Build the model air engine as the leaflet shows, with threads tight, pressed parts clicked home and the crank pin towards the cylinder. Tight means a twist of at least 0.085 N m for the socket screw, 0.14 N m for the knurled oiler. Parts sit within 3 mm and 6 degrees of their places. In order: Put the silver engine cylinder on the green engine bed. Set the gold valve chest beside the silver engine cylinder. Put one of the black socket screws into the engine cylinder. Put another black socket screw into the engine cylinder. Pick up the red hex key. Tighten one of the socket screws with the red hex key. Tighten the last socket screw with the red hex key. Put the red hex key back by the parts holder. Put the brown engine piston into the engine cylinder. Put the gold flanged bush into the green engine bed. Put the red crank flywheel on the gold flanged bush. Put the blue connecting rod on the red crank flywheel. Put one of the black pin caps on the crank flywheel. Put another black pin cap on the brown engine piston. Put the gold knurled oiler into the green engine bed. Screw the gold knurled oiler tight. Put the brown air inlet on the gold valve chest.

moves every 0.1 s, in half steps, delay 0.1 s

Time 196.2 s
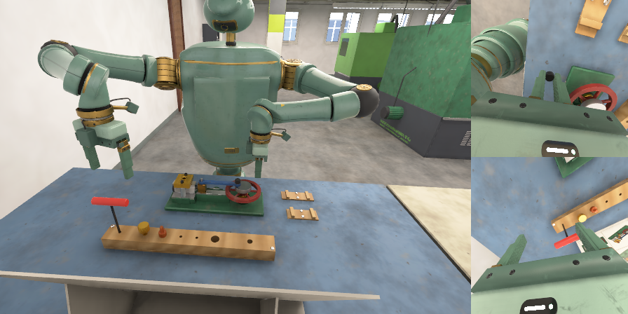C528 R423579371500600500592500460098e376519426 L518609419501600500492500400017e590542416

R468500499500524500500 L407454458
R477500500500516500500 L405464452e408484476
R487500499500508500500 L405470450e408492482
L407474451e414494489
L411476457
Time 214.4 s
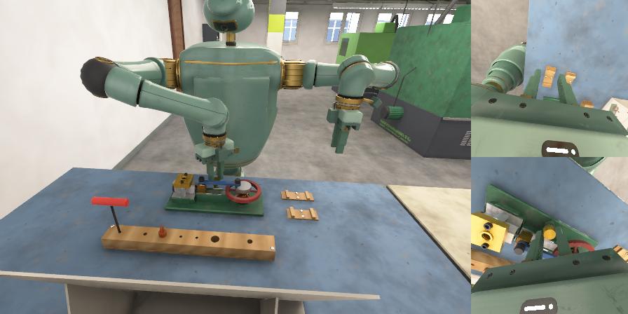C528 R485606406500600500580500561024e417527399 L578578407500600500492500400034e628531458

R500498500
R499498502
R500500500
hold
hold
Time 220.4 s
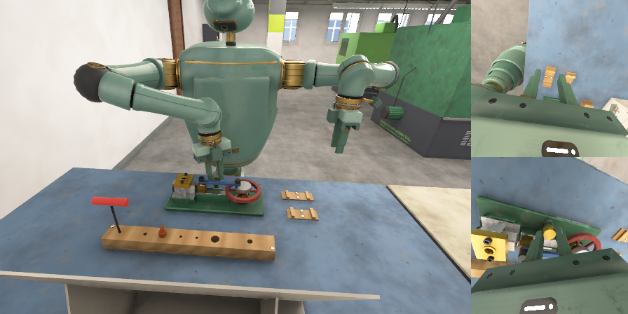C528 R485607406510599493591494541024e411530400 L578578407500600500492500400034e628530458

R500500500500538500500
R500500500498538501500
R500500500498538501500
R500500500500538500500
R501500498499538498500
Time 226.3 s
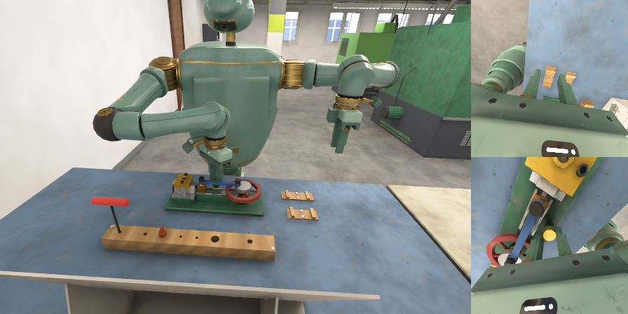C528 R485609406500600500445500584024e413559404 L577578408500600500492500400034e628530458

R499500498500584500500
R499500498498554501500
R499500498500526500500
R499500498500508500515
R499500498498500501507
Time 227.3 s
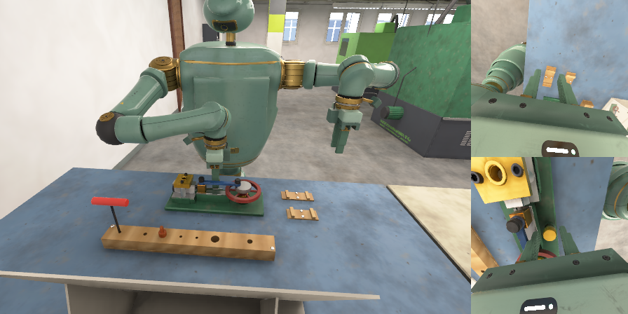C528 R485609406500600499498501600032e413563405 L578578407500600500492500400034e628530458

hold
hold
R499498502500490500500
R501498502500474500500
R501498502500440500500
R501498502502408499500
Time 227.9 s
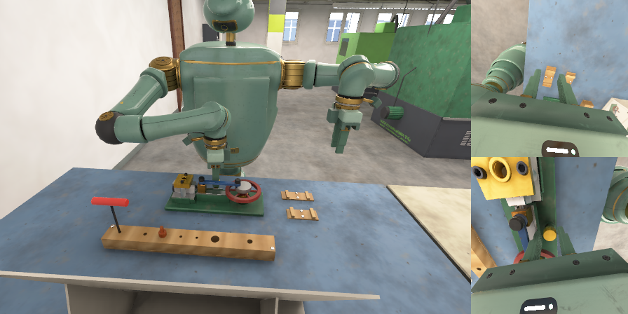C528 R485609406500600499489501599031e413562404 L578578407500600500492500400034e628530458

R501498502500392500500
R499498502500388500500
R499498502500388500500
R498498501500388500500
R500498500500388500500
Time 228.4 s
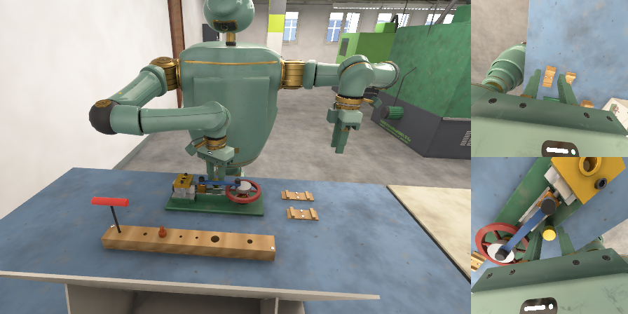C528 R485609406500600500413500550031e413552402 L578578407500600500492500400034e628530458

R500498500500388500500
R501500502500388500500
R501500502500388500500
R500498500500388500500
R500498500500388500500
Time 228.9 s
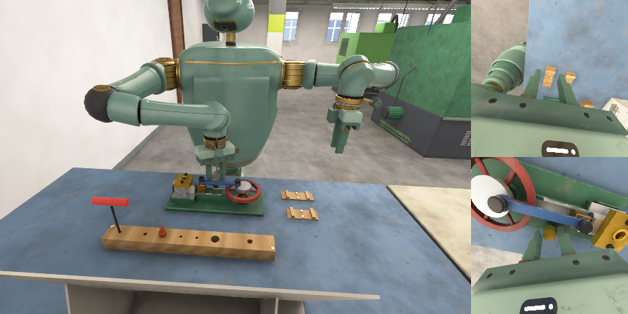C528 R485609407500600500413500451031e414543400 L578578407500600500492500400034e628530458

R500498500500388500500
R500498500501388502500
R498498501501390502500
R499498502502390499500
R499498502502388499500
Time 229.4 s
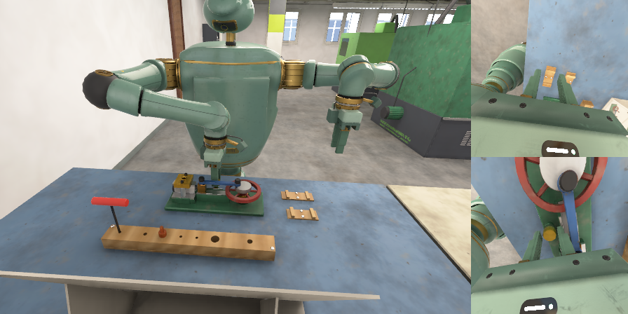C528 R485609406499600500497500400031e416533399 L578578407500600500492500400034e628530458

R500498500500388500500
R499500498500388500500
R500500500500388500500
R500498500500388500500
R500498500500388500500
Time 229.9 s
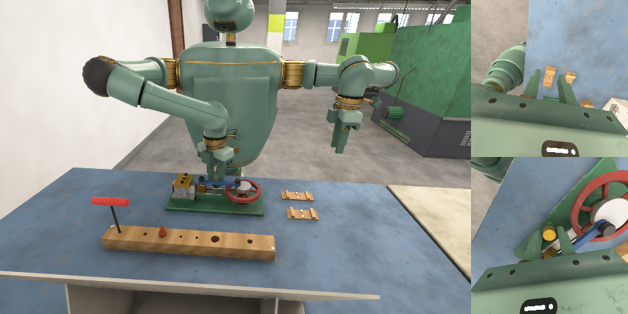C528 R485609406500600500584500446031e419526399 L578578407500600500492500400034e628530458

R500500500500388500500
R501500502500388500500
R501498502501388502500
R501498502501396502500
R500498500500432500500
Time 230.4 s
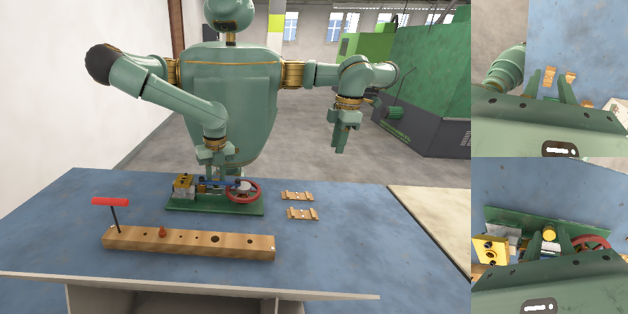C528 R485609406500600500590500544031e422519399 L578578407500600500492500400034e628530458

R498498501500474500484
hold
R500500500
hold
hold
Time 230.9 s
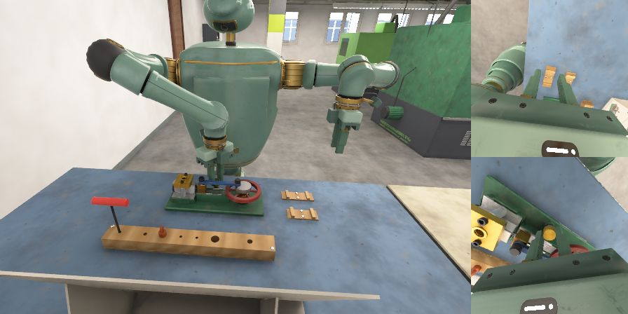C528 R485609406500600500572500569024e423517399 L578578407500600500492500400034e628530458

hold
hold
R500500500500550500500
R500500500500598500500
R500500500500618500500
R500498500500620500500
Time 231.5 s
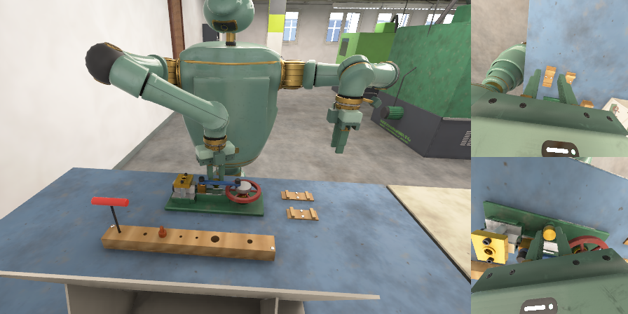C528 R485609406500600500595500530024e422519399 L578578407500600500492500400034e628531458

R500498500500622500500
R500498500500622500500
R500498500500620500500
R500498500498620501500
R500498500498620501500
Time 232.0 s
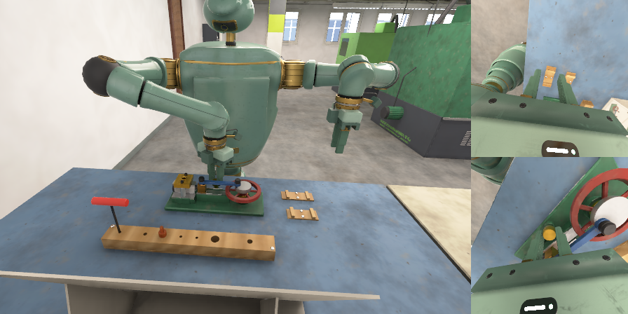C528 R485609406500600500569501428024e418526399 L578578407500600500492500400034e628530458

R500498500500620500500
R500498500499620498500
R500498500499620498500
R500498500500620500500
R500498500500622500500
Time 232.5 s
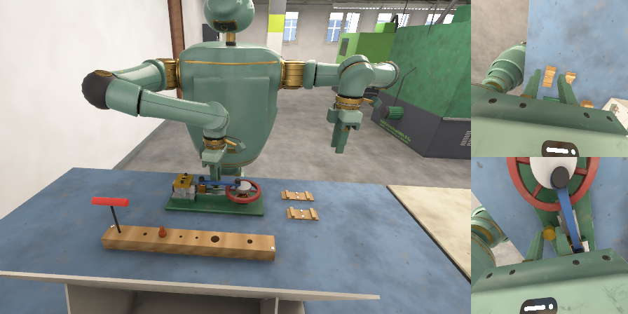C528 R485609406500600500467500406024e416534399 L578578407500600500492500400034e628530458

R500498500500622500500
R500498500498620501500
R500500500498620501500
R502500499500620500500
R502500499500620500500
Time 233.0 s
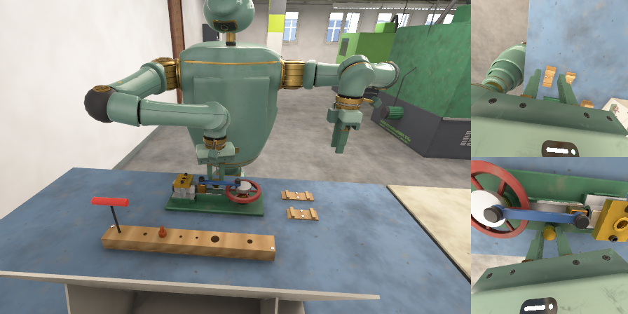C528 R485609406500600500401500487024e414544400 L578578407500600500492500400034e628530458

R499500498498620501500
R499500498498620501500
R499500498500620500500
R499500498500622500500
R500500500500616500500
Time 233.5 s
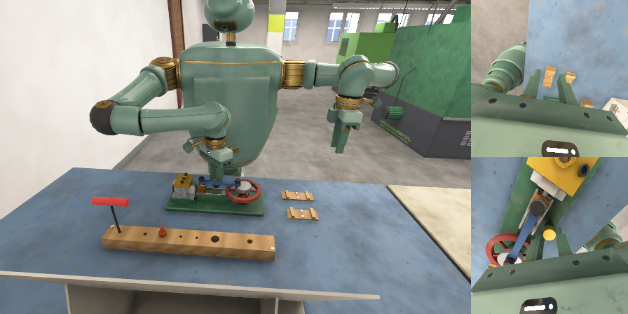C528 R485609406500600500444500583024e413554402 L578578408500600500492500400034e628530458

R500500500500586500500
R500500500500554500500
R500500500500526500500
R500500500500508500514
R500500500500500500507
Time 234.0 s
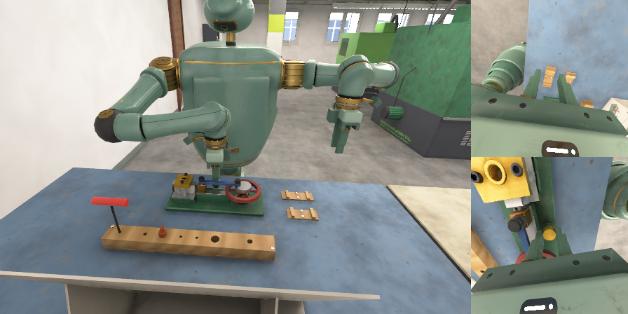C528 R485609406500600500498500600029e413561404 L578578407500600500492500400034e628530458

R500500500500496500500
R498500501500488500500
R498498501500474500500
R498498501500442500500
R501498502500408500500
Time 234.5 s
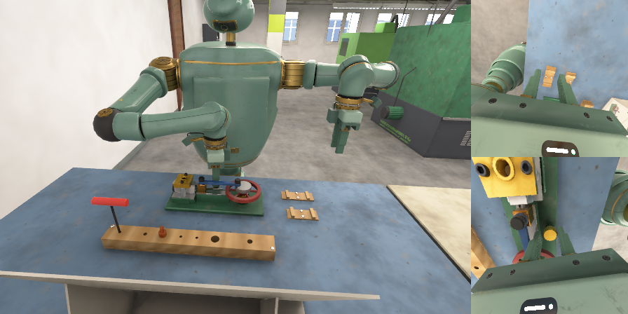C528 R485609405500600500484500599031e413560404 L578578407500600500492500400034e628530458

R501496502500390500500
R501496502500388500500
R498498501500388500500
R498500501500388500500e498472494
R501500502500388500500
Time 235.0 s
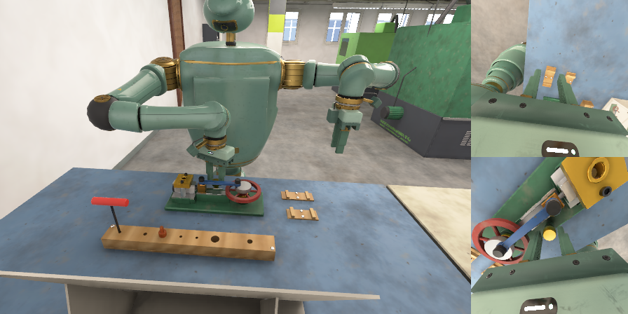C528 R485609406500600499408500540031e413550401 L578578407500600500492500400034e628530458

R501498502502388499500
R501498502502388499500
R501498502500388500500
R501498502500388500500
R500498500500388500500
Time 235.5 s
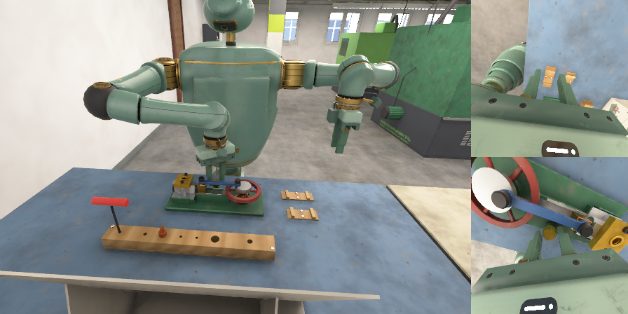C528 R485609406500600500418500442031e414542400 L578578407500600500492500400034e628530458

R500498500500388500500
R499498502500388500500
R499498502502388499500
R500498500502388499500
R500500500500388500500
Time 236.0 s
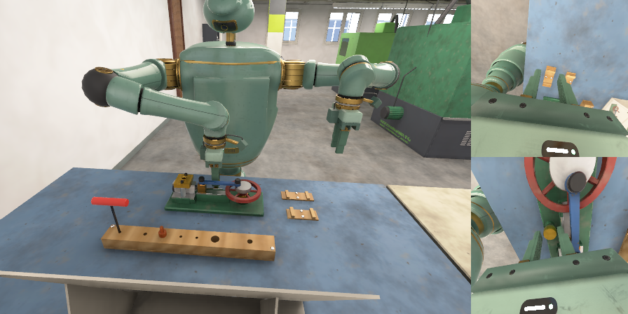C528 R485608407500600500508500400031e416533399 L578578407500600500492500400034e628530458

R500500500500388500500
R500498500500388500500
R500498500500388500500
R500500500500388500500
R500500500500388500500
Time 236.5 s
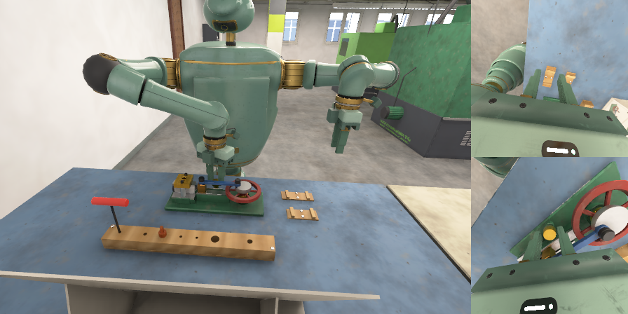C528 R485609406500600500589500455031e419525399 L578578407500600500492500400034e628530458

R500498500500388500500
R498498501500388500500
R500498500500388500500
R500500500501396502500
R500500500501434502500
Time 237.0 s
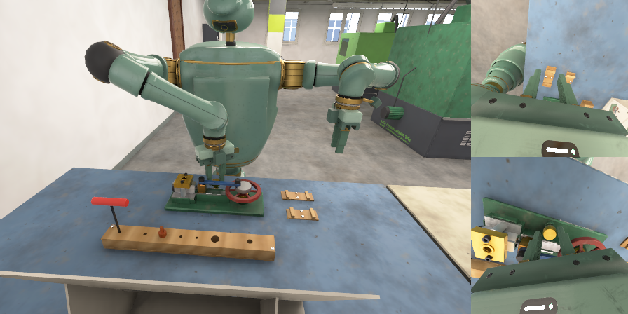C528 R485609406500600499585500553031e422518399 L578578407500600500492500400034e628530458

R500498500500476500485
R498498501500496500500
hold
hold
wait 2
R498498501500550500500
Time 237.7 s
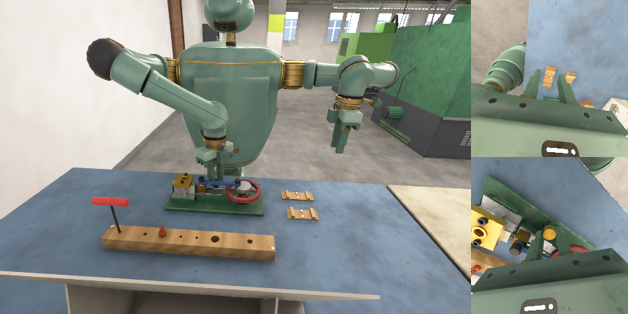C528 R485609406500600500572500569024e423517400 L578578407500600500492500400034e628530458

R496498501500600500500
R496498501500620500500
R498500501500622500500
R498500501500622500500
R498500501500622500500
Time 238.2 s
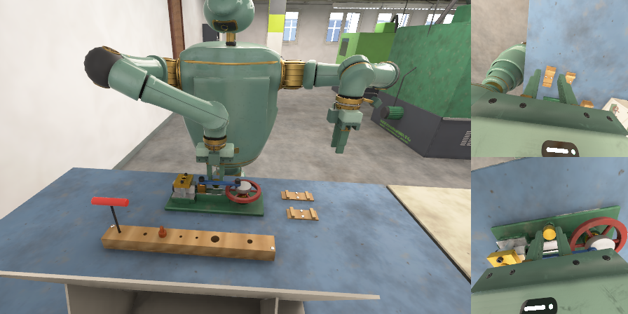C528 R485609406500600500599500486024e421521399 L578578407500600500492500400034e628530458

R500500500500622500500
R500500500500620500500
R501500502499620498500
R502500501499620498500
R502500501499620498500
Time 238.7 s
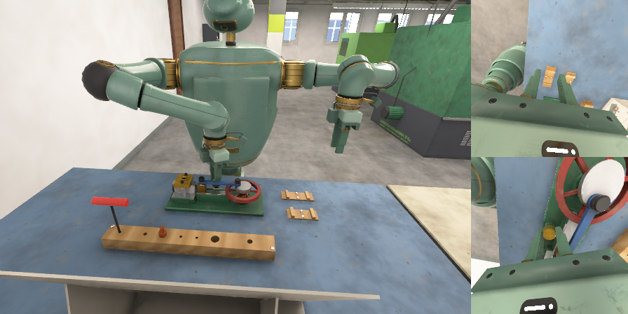C528 R485609406500600500532500405024e417529399 L578578407500600500492500400034e628530458

R502500499499620498500
R502500499499620498500
R502500499500622500500
R502498499500620500500
R502498499499620498500
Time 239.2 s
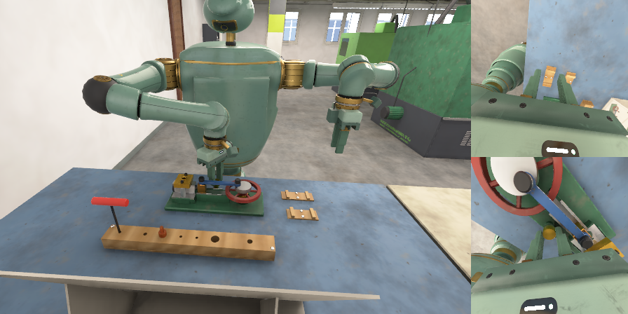C528 R485609406500600501429500429024e415538399 L578578408500600500492500400034e628530458

R502498499498620499500
R502498499498620501500
R502498499500622500500
R502498499499622498500
R502498499499620498500
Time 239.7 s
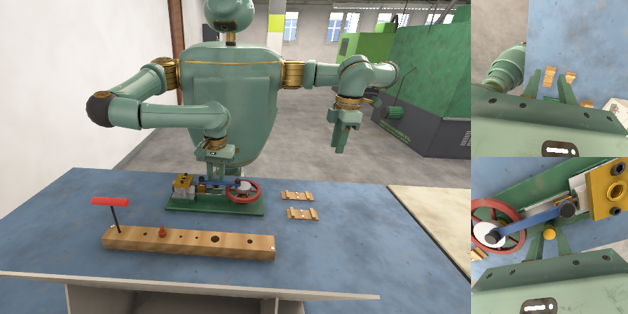C528 R485609406500600500405500531024e414547400 L578578407500600500492500400034e628530458

R500498500499620498500
R500498500500620500500
R500498500500614500500
R498500501500586500500
R498500499500554500500
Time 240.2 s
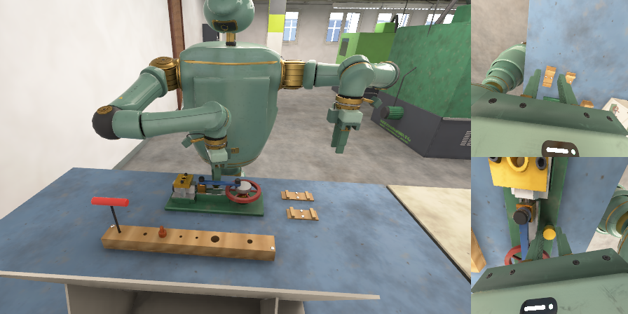C528 R485609406500600500481500598024e413558403 L578578407500600500492500400034e628530458

R498500499500526500500
R498500501500508500514
R498500501500500500507
hold
hold
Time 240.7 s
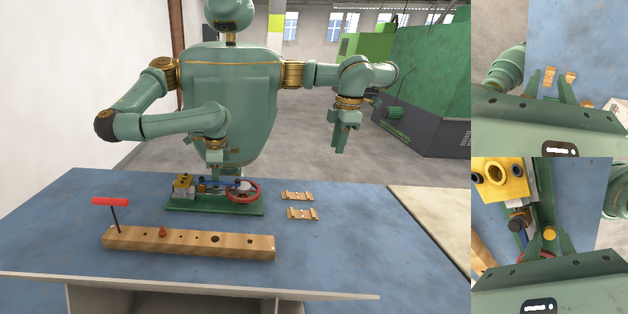C528 R485609406500600500498500600031e413560404 L578578407500600500492500400034e628530458

R500498500500498500500
R500500500500490500500
R499500502500474500500
R499500502500440500500
R501498502500404500500
